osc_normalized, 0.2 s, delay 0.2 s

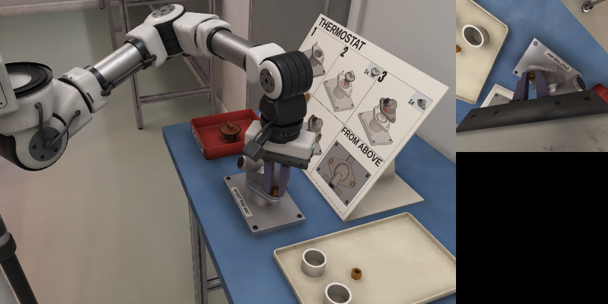R 602 -249 81, 1 1 -100, -59 81 0, 14. Camera 231 -688 568, 42 69 -58, 86 -52 0

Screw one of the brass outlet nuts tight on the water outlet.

[0.000, 0.000, 0.000, 0.000, 0.000, -0.480, 0.83]
